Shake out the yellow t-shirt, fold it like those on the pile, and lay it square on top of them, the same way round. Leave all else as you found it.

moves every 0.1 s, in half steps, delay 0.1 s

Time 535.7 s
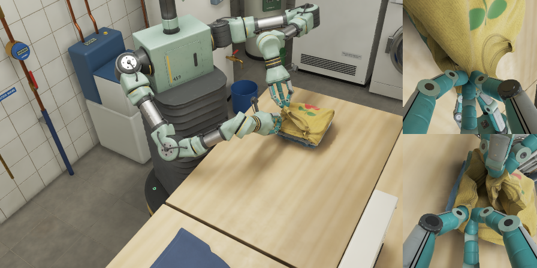C541 R544756548563549560573489433000t500493648i504507647m493507648e444755521 L553744561522585451582457462002t500508648i508494648m494495649e586694641

R504496495521518522500
R504496495522516520500
R503498497520516519500
R502498496518514518500e508496501
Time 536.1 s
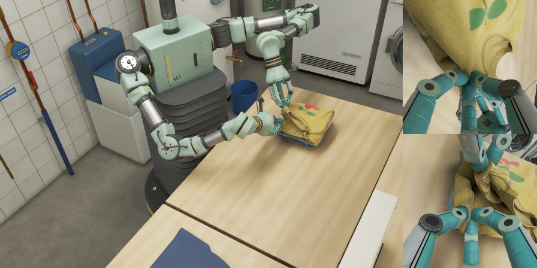C541 R546756547563549561565510425000t500493648i504507647m493507648e444753520 L553744561522585451582457462002t500508648i508494648m494495649e586694641

R502498496517514516500
R503498497516512515500
R503500499514512512500
R503498499511510511500
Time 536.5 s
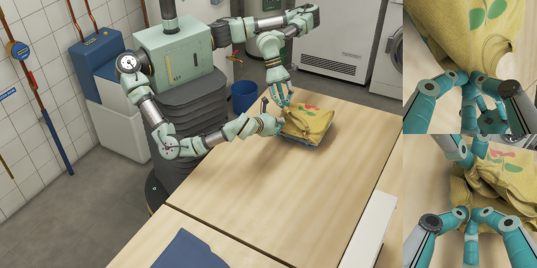C541 R546756546562549560558523422000t500493648i504507647m493507648e445753520 L553744561522585451582457462002t500508648i508494648m494495649e586694641

hold
R498496499503502503500
hold
hold
